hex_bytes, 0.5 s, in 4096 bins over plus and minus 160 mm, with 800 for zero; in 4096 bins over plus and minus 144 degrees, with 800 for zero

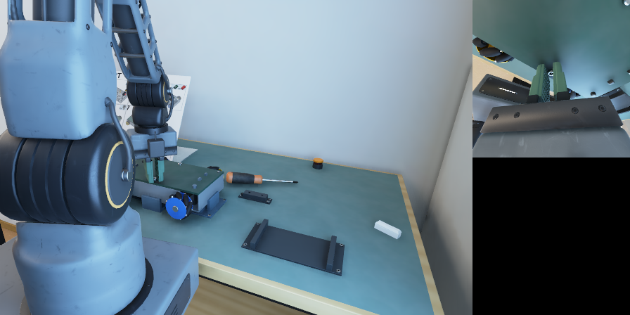R -176 278 611, -1 100 0, 90 1 44, 10. Base. Camera 362, 1 35 94, 100 -3 0

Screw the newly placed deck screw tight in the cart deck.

8018058077FF802879EC3800800800
